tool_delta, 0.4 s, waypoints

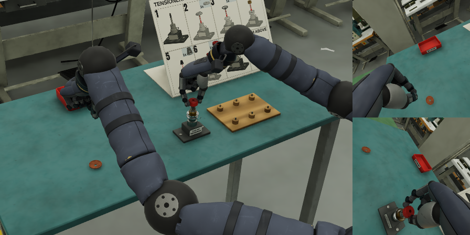R 64 741 1128, 0 100 0, -92 0 39, 1, tips 2 35 125, 28 57 126, 6 45 70, -10 41 63, -21 41 56. L -175 669 960, 13 98 12, 67 1 -74, 0, tips 14 -42 125, 17 -52 126, 7 -45 65, -10 -43 57, -22 -42 52. Base. Camera 852, 1 58 82, 100 -3 0

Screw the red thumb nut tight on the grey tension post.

R500500500500500500499t514507498i492492496m500500499r500500500l501500499 L500500500500500500501t501491497i501509497m500500500r500501500l500500500
